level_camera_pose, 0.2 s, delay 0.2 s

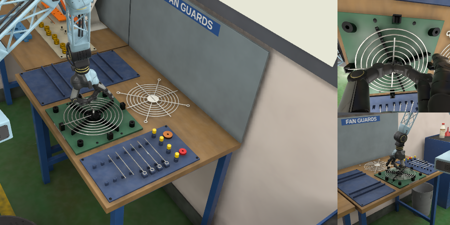R -252 1086 1362, 9 99 6, 81 -11 58, 0, tips 0 -12 158, 30 105 171, 0 7 160, -30 105 171. Camera 1164, 7 63 77, 99 -11 0
R437772591509599506581489558000t500500500i500500500m500500500r500500500

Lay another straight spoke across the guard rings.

R433778601508599506581490558000t500512493i500495502m500481487r500495503
